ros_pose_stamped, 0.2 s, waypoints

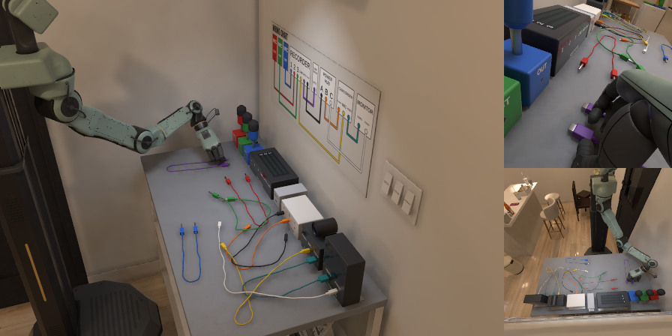R 687 253 809, 34 -7 -94, -4 -100 6, 14, tips 22 33 128, 23 80 131, 8 52 90, -14 49 80. Base. Camera 241 -1566 1894, 26 81 -52, 95 -32 -1
pose: {position: {x: 0.6871, y: 0.2527, z: 0.8095}, orientation: {x: 0.984, y: -0.015, z: 0.172, w: 0.031}}
gripper: {position: 0.0138}
thumb: {thumb_x: 0.0223, thumb_y: 0.0330, thumb_z: 0.1284}
index: {index_x: 0.0234, index_y: 0.0796, index_z: 0.1307}
middle: {middle_x: 0.0077, middle_y: 0.0522, middle_z: 0.0897}
ring: {ring_x: -0.0136, ring_y: 0.0485, ring_z: 0.0802}
base: {forward: 0.0000, left: 0.0000, turn_left: 0.000}

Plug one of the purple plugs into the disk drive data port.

pose: {position: {x: 0.6866, y: 0.2543, z: 0.8067}, orientation: {x: 0.984, y: -0.019, z: 0.171, w: 0.036}}
gripper: {position: 0.0142}
thumb: {thumb_x: 0.0223, thumb_y: 0.0329, thumb_z: 0.1284}
index: {index_x: 0.0230, index_y: 0.0791, index_z: 0.1304}
ring: {ring_x: -0.0136, ring_y: 0.0486, ring_z: 0.0802}
base: {forward: 0.0000, left: 0.0000, turn_left: -0.001}
